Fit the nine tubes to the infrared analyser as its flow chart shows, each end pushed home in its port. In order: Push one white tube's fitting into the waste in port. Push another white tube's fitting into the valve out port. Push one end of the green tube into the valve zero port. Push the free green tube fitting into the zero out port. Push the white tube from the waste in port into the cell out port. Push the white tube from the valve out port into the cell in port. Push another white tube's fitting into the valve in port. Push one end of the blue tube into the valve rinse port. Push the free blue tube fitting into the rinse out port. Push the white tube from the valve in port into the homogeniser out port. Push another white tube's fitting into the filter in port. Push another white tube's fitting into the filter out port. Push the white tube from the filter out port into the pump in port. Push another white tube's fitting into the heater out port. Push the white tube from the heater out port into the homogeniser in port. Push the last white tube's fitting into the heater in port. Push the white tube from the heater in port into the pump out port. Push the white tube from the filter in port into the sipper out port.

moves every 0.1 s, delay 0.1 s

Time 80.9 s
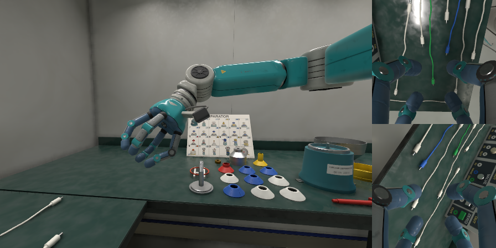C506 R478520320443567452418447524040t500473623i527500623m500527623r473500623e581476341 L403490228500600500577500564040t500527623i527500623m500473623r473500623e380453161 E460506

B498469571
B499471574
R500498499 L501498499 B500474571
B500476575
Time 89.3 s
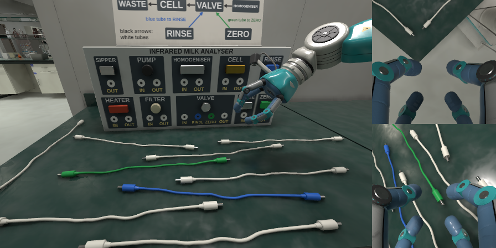C526 R537537341429570495567570525040t500473623i527500623m500527623r473500623e618485286 L421482284500600500600500508040t500527623i527500623m500473623r473500623e364445243 E495526

R501502502514486501500
R501503502513487500500e498501502
R500503502512489500500
R500501501511490501500
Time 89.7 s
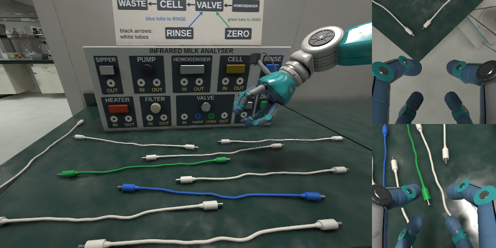C526 R537538342429571496558562553040t500473623i527500623m500527623r473500623e617485287 L421481284500600500600500508040t500527623i527500623m500473623r473500623e364445243 E495526

R500501500509490501500e498501501
R500501500508491500500
R500500501507493500500
R500500501506495500500
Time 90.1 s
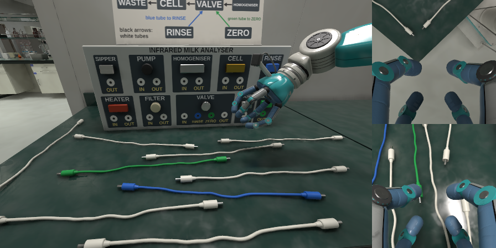C526 R537539342429571495549554568040t500473623i527500623m500527623r473500623e616486287 L421481284500600500600500508040t500527623i527500623m500473623r473500623e364444243 E495526

R500500500504496500500
R500499500503497500500
R500499500
hold
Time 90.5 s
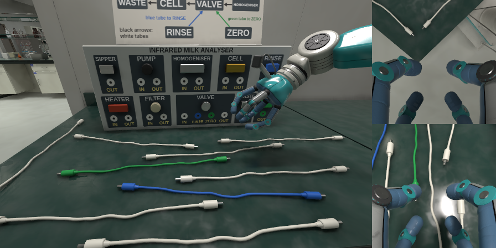C526 R537540343430571495545550574040t500473623i527500623m500527623r473500623e616487287 L421481284500600500600500508040t500527623i527500623m500473623r473500623e364444243 E495526

hold
hold
R499504503t500502499i497500499m500497499r503500499
R498510509t500508497i488500496m500488496r512500496
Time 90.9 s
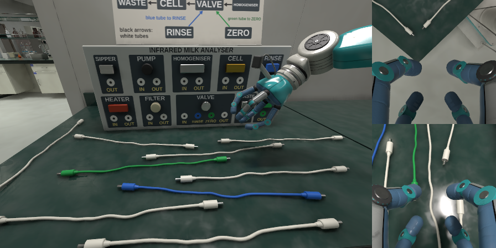C526 R537540343430571495545550574040t500473623i527500623m500527623r473500623e616487287 L421481284500600500600500508040t500527623i527500623m500473623r473500623e364444243 E495526

R497517514t500502499i497500499m500498499r502500499
R495521518501501500500t500510496i485500494m500486494r514500494
R495522518t500499502i501500502m500502502r498500502
R496519516500501500500t500500503i501500503m500501503r499500503
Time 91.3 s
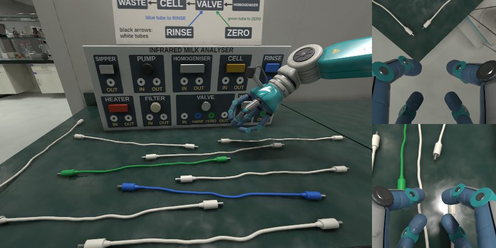C526 R536547349429571496546550574027t500479621i519500620m500519620r481500620e610492290 L421481284500600500600500508040t500527623i527500623m500473623r473500623e364444243 E495526

R497513512t500498502i505500503m500504503r496500503
R498508508t500508496i489500495m500489495r511500495
R499503504t500501500i499500500m500499500r501500500
Rt500507498i490500496m500491496r509500496
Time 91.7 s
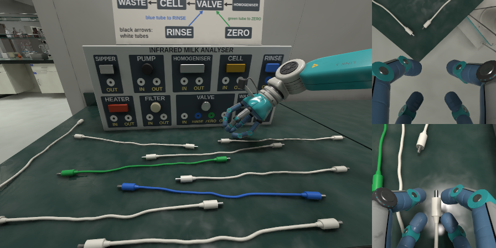C526 R534554355429571496546550573023t500481622i517500622m500518622r482500622e601497293 L421481284500600500600500508040t500527623i527500623m500473623r473500623e364444243 E495526

Rt500511495i485500492m500485492r515500492
Rt500497502i506500503m500505503r495500503
Ri511500505m500510505r490500505
hold
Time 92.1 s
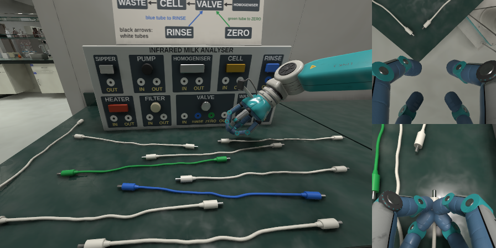C526 R534555355429571496546550573006t500489619i508500618m500509618r492500618e601497293 L421481284500600500600500508040t500527623i527500623m500473623r473500623e364444243 E495526

Rt500497501
hold
hold
hold
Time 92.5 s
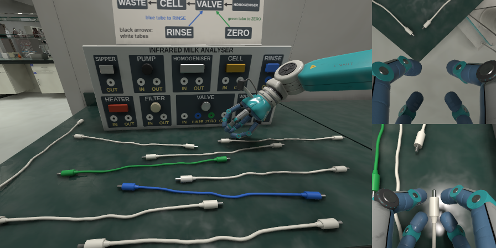C526 R534555355429571496546550573025t500480623i519500623m500519623r481500623e601497293 L421481284500600500600500508040t500527623i527500623m500473623r473500623e364444243 E495526

R501501500
R501503500
R501504500
R501504500
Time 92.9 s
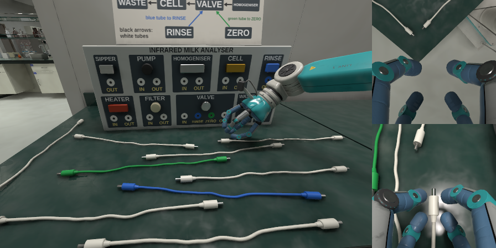C526 R534556355429571496546550573025t500480623i519500623m500519623r481500623e600498293 L421481284500600500600500508040t500527623i527500623m500473623r473500623e364444243 E495526

R501504499
R501503499
R501503500501499500500
R501504500
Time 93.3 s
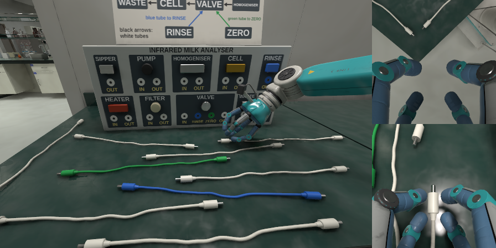C526 R535559356429571496546550574025t500480623i519500623m500519623r481500623e599499293 L421481284500600500600500508040t500527623i527500623m500473623r473500623e364444243 E495526

R501504499
R501503499
R500503500
R499503500
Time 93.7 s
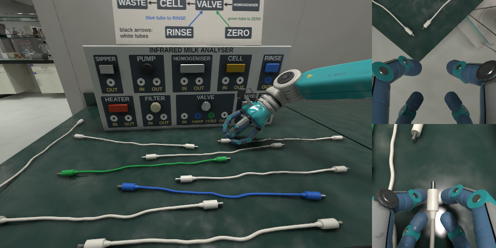C526 R535561356429571496546549574025t500480623i519500623m500519623r481500623e598500293 L421481284500600500600500508040t500527623i527500623m500473623r473500623e364444243 E495526

R500502499
hold
R501501499
R501502499
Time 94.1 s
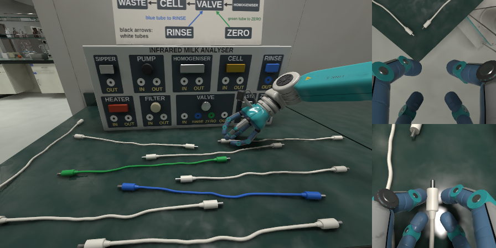C526 R535562356429571496545549574025t500480623i519500623m500519623r482500623e597501293 L421481284500600500600500508040t500527623i527500623m500473623r473500623e364444243 E495526

R500498499m500502501r498500501
R500498499
Rr497500501
Rm500503501r497500501
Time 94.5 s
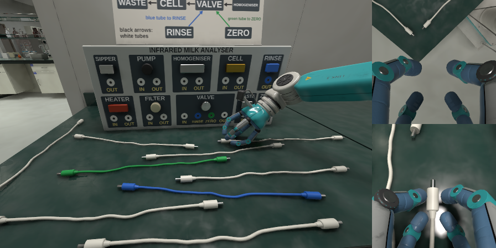C526 R535562356429571496546549574025t500480623i519500623m500518623r482500623e598501293 L421481284500600500600500508040t500527623i527500623m500473623r473500623e364444243 E495526

hold
Rr497500501
Rm500503501r496500501
R499499498
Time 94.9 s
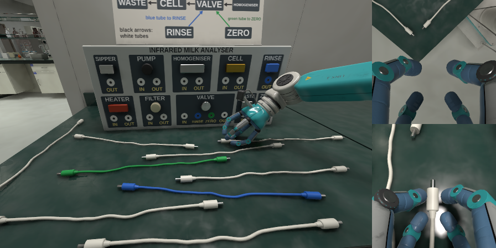C526 R535562356429571496546549574025t500480623i519500623m500519623r481500623e598501293 L421481284500600500600500508040t500527623i527500623m500473623r473500623e364444243 E495526

Rt500505500i495500500m500497501r503500501
Rm500496500
R499500498t500505500i495500500m500495500r504500500
Rt500505500i495500500m500494500r506500500
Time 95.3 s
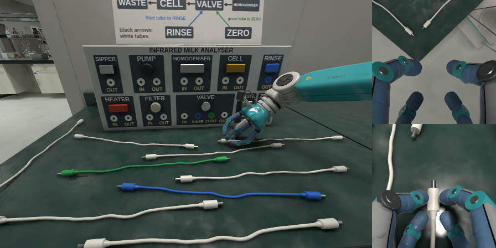C526 R535562355429571496546549574020t500484623i517500623m500517623r483500623e598501293 L421481284500600500600500508040t500527623i527500623m500473623r473500623e364444243 E495526

Rt500505500i495500500m500495500r505500500
Rt500505500i494500500m500494500r505500500
Rt500505500i494500500m500500499r500500499
Rt500505500i494500500m500500499
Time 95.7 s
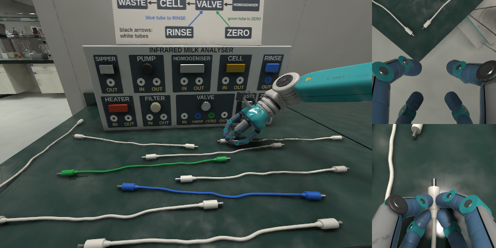C526 R535563355429571496546549574009t500490623i510500624m500513624r487500624e598501293 L421481284500600500600500508040t500527623i527500623m500473623r473500623e364444243 E495526

Rt500505500i494500499
Rt500500499i493500501
Rt500506496i489500494m500490496r510500496
hold
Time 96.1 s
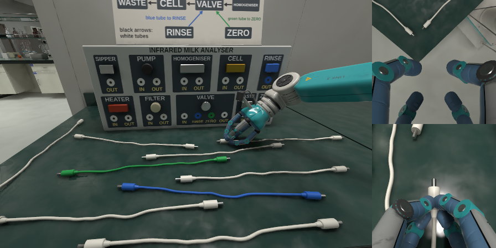C526 R535562355429571496546549574007t500492624i507500626m500513623r487500623e598501293 L421481284500600500600500508040t500527623i527500623m500473623r473500623e364444243 E495526

Rt500507496i490500492m500491496
Rm500492496r508500496
R500499499t500506497r508500496
Rt500502498i495500496m500496497r504500497
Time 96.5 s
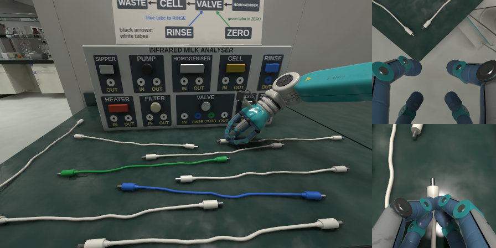C526 R535562355429571496546549574002t500494623i506500624m500510622r489500622e598501293 L421481284500600500600500508040t500527623i527500623m500473623r473500623e364444243 E495526

Rt500494500i505500499m500503500r498500500
Rt500489501i510500500m500507501r494500501
Ri510500500m500508501r494500501
Rm500507501r494500501
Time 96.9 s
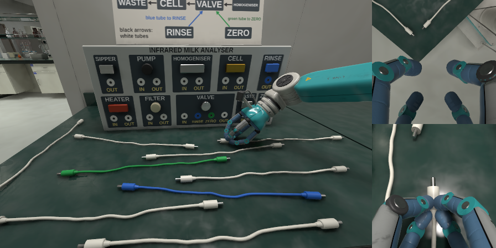C526 R535562355429571496546549574010t500489623i510500623m500512622r487500622e598501293 L421481284500600500600500508040t500527623i527500623m500473623r473500623e364444243 E495526

Rt500498500m500503501
Rm500503501
Rr497500501
hold
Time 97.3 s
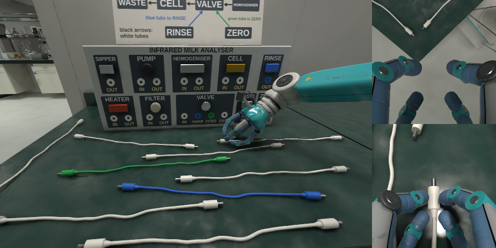C526 R535562355429571496546549574020t500483623i517500623m500516623r484500622e598501293 L421481284500600500600500508040t500527623i527500623m500473623r473500623e364444243 E495526

hold
hold
Rm500503501r497500502
hold
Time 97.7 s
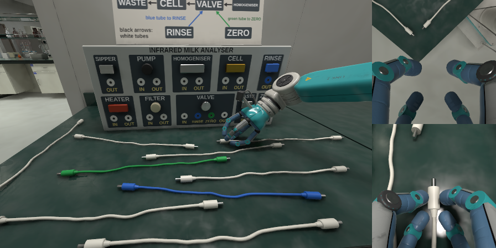C526 R535562355429571496546549574020t500483623i517500623m500517623r483500623e598501293 L421481284500600500600500508040t500527623i527500623m500473623r473500623e364444243 E495526

hold
hold
Rm500502501r496500501
hold
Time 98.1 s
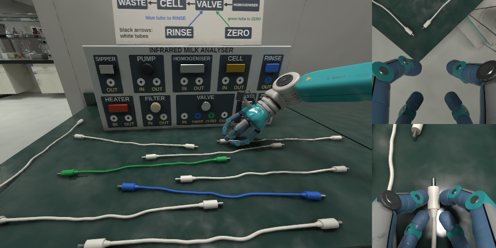C526 R535562355429571496546549574021t500483623i517500623m500517623r483500623e598501293 L421481284500600500600500508040t500527623i527500623m500473623r473500623e364444243 E495526

hold
R500500499
hold
hold
Rm500502502
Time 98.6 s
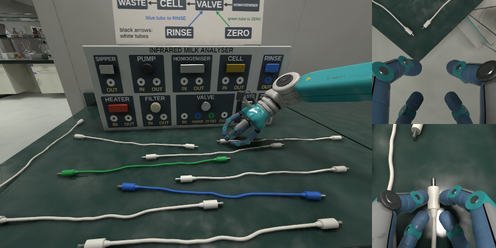C526 R535562355429571496546549574021t500483623i517500623m500517623r483500623e598501293 L421481284500600500600500508040t500527623i527500623m500473623r473500623e364444243 E495526

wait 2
R500500499t500505500i495500500m500496500r503500501
Rm500494500r504500500
Rt500505500i495500500m500493499r505500500
Rt500505500i495500500m500493499r505500500
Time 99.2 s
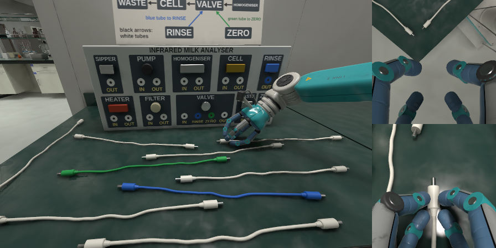C526 R535563355430571496546549574013t500487623i514500623m500513624r486500623e598501293 L421481284500600500600500508040t500527623i527500623m500473623r473500623e364444243 E495526

Rt500505500i495500500m500499499r499500500
Rt500505500i495500500m500499499r499500500
Rt500505500i494500500
R500499500t500500499i494500500
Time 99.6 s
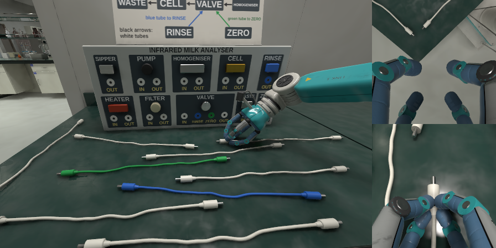C526 R535563355429571496546549574007t500492624i509500623m500512624r487500623e598501293 L421481284500600500600500508040t500527623i527500623m500473623r473500623e364444243 E495526

Rt500501499i496500500m500498499r501500500
R500500499t500508496i490500494m500489495r510500496
hold
R500501499
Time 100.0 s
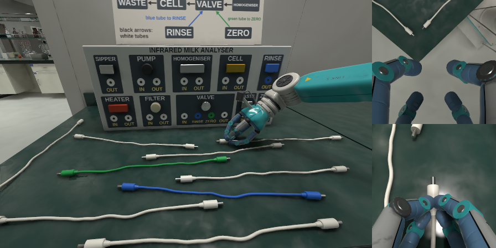C526 R535563355429571496545549574005t500493623i507500624m500511623r487500623e598501293 L421481284500600500600500508040t500527623i527500623m500473623r473500623e364444243 E495526

hold
hold
hold
R500500499
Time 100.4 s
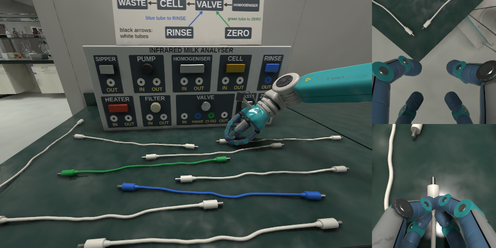C526 R535563355429570496545549574003t500494623i507500623m500510623r488500623e598501293 L421481284500600500600500508040t500527623i527500623m500473623r473500623e364444243 E495526

hold
R500501499500500500500
hold
hold
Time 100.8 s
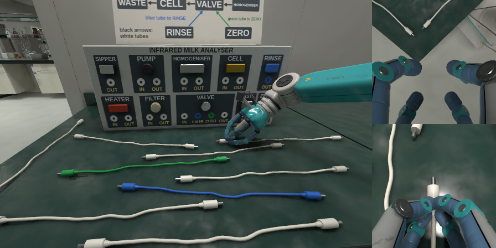C526 R535563355429570496545550574003t500494623i506500623m500510623r488500623e598502293 L421481284500600500600500508040t500527623i527500623m500473623r473500623e364444243 E495526

R500497499
R500495499
R500491499r508500496
R500485499t500507496i491500495m500491495r508500495
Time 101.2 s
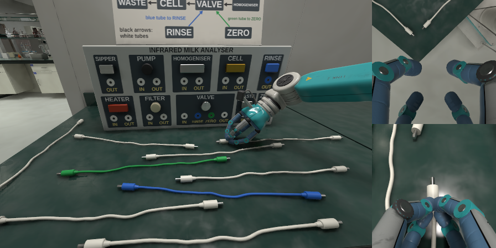C526 R535562355429571496545550574001t500495623i505500623m500509623r489500623e599501293 L421481284500600500600500508040t500527623i527500623m500473623r473500623e364444243 E495526

R500480499i490500494m500490495r510500495
R500479499t500508495i489500493m500489494r511500494
R500481499t500509495i488500492m500487493r512500493
R500483500t500510494i487500492m500486492r513500492 L500499499
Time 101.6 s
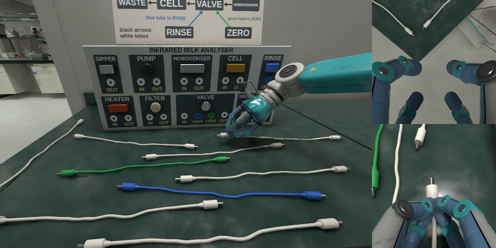C526 R535555355429571496545549574001t500495623i505500622m500509623r489500623e601498293 L421481284500600500600500508040t500527623i527500623m500473623r473500623e364444243 E495526

R500487499t500511494i486500491m500485491r515500492
R500492499t500511493i485500490m500484490r516500491
Rt500512493i484500489m500483489r517500490
Rt500513492i482500488m500481488r518500489
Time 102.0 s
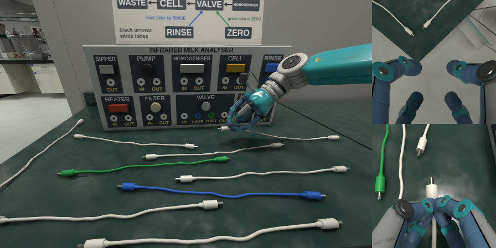C526 R535550355429571496546549574000t500495623i505500622m500509623r489500623e603495293 L421482284500600500600500508040t500527623i527500623m500473623r473500623e364444243 E495526

Rt500514491i481500487m500480487r519500487
Ri480500486m500479486r520500486
R501498499t500515490i479500485m500478485r521500486
R502497500500503500500t500516489i479500484m500477484r522500485
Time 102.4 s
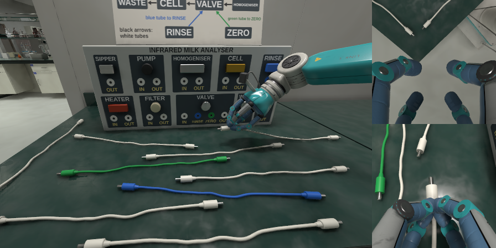C526 R535550355429571496545550574000t500496623i504500622m500509623r490500623e603495293 L421482284500600500600500508040t500527623i527500623m500473623r473500623e364444243 E495526

R504496500500507500500i478500483m500476483r523500484
R507496499500511500500t500517488i477500482m500475482r524500483
R510496500500514500500t500518487i476500481m500474480r525500481
R510497501500515500500t500519486i475500479m500473479r526500480
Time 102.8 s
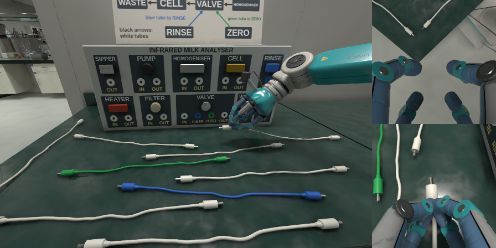C526 R536550355429571503552550569000t500496622i504500622m500509623r490500623e607494291 L421482284500600500600500508040t500527623i527500623m500473623r473500623e364444243 E495526

R509497501500516500500i474500478m500472478r527500479
R509497501500516500500t500520485i473500477m500471477r528500478
R509496502500515500500t500521484i472500476m500471476r529500477
R508497502500515500500m500470475r529500476
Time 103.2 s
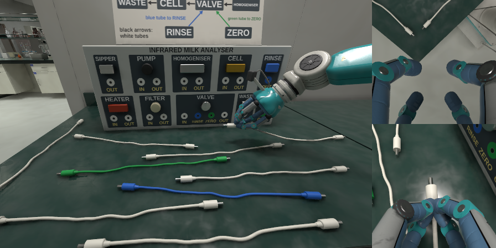C526 R541549357433571522569550553000t500496622i504500622m500508623r490500623e616490286 L421482284500600500600500508040t500527623i527500623m500473623r473500623e364444243 E495526

R508497502500515500500
R508497502500516500500
R508497502500516500500e505479500
R508497502500515500500
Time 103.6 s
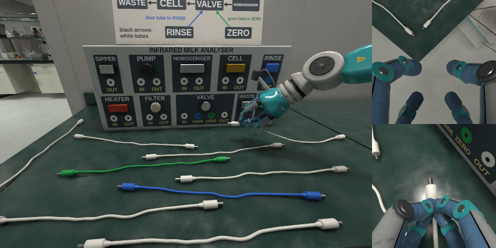C526 R545549358439571535578550537000t500496622i504500621m500508623r490500623e619486285 L421482284500600500600500508040t500527623i527500623m500473623r473500623e364444243 E495526

R508497502500515500500
R507498501500516500500
R506498502499516500500
R506498503499515501500
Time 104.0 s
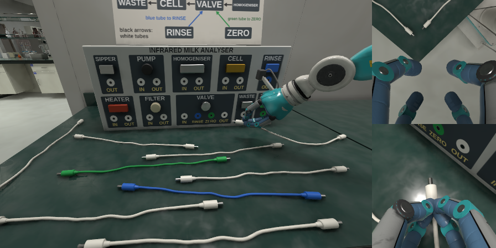C526 R549548360450571550585550516000t500496622i503500621m500508623r490500623e620477286 L421482284500600500600500508040t500527623i527500623m500473623r473500623e364445243 E495526

R507499503500516500500
R507499504501516500500
R505499505501516500500
R504500506500516500500
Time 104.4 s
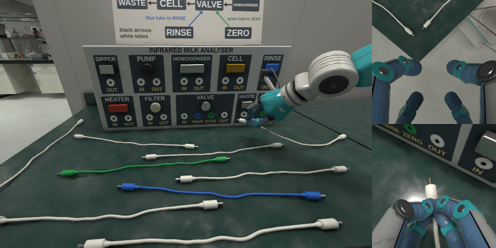C526 R551549361461571559587550498000t500496622i503500621m500508623r490500623e621482284 L421482284500600500600500508040t500527623i527500623m500473623r473500623e364445243 E495526

R504500506500516500500e494511503
R503500506500516500500
R503500507500516500500
R503501507500515500500
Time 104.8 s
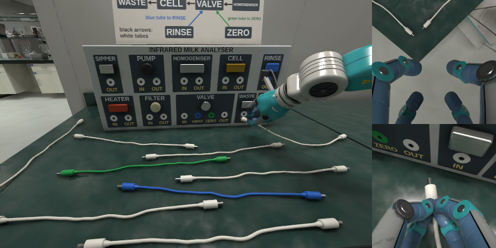C526 R553549364476571566584550477000t500496622i503500621m500508623r490500622e619488285 L421481284500600500600500508040t500527623i527500623m500473623r473500623e364444243 E495526

R503502507501515500500
R502501506501514500500
R501501505500512500500
R502500505500509500500
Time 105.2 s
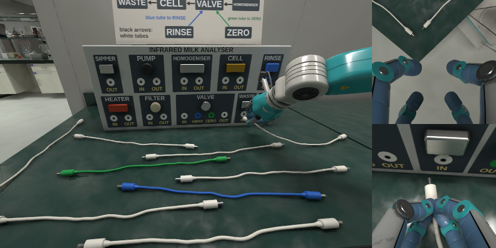C526 R555551368491570571576550459000t500496622i503500621m500508623r490500622e614493287 L421481284500600500600500508040t500527623i527500623m500473623r473500623e364444243 E495526

R501499503500506500500
hold
R500498500
hold
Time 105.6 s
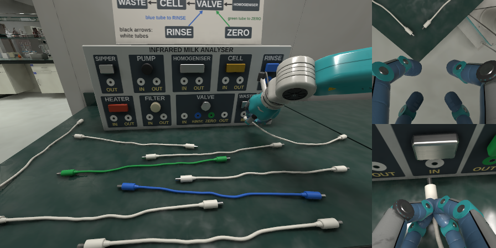C526 R556551369498571571572550452000t500496622i503500621m500508623r490500622e612494288 L421481284500600500600500508040t500527623i527500623m500473623r473500623e364444243 E495526

hold
hold
hold
hold
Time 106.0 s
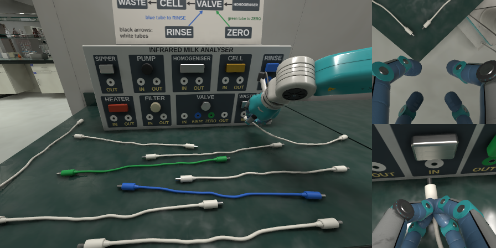C526 R556551369498570571572550452000t500496622i503500621m500508623r490500622e612494288 L421481284500600500600500508040t500527623i527500623m500473623r473500623e364444243 E495526

hold
hold
hold
hold
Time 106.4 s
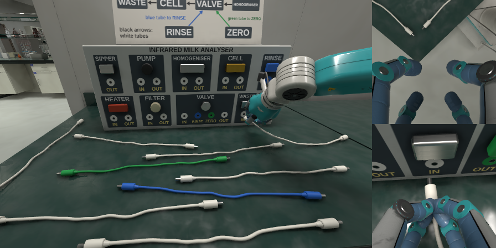C526 R556551369498570571572550452000t500496622i503500621m500508623r490500622e612494288 L421481284500600500600500508040t500527623i527500623m500473623r473500623e364444243 E495526

hold
hold
hold
hold
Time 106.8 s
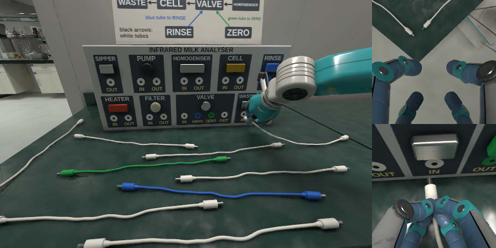C526 R556551369498570571572550452000t500496622i503500621m500508623r490500622e612494288 L421481284500600500600500508040t500527623i527500623m500473623r473500623e364444243 E495526

hold
hold
hold
hold
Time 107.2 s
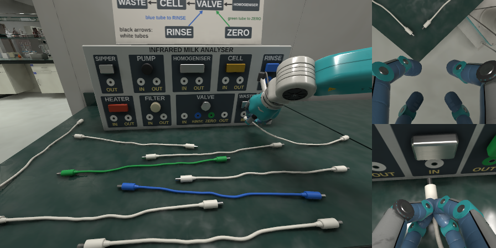C526 R556551369498570571572550452000t500496622i503500621m500508623r490500622e612494288 L421481284500600500600500508040t500527623i527500623m500473623r473500623e364444243 E495526

hold
hold
hold
hold
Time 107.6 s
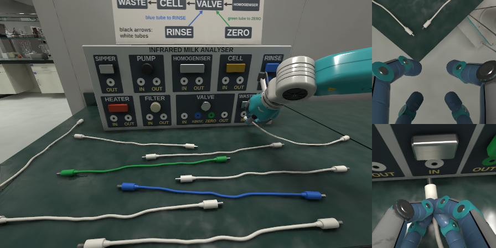C526 R556551369498570571572550452000t500496622i503500621m500508623r490500622e612494288 L421481284500600500600500508040t500527623i527500623m500473623r473500623e364444243 E495526

hold
hold
hold
hold
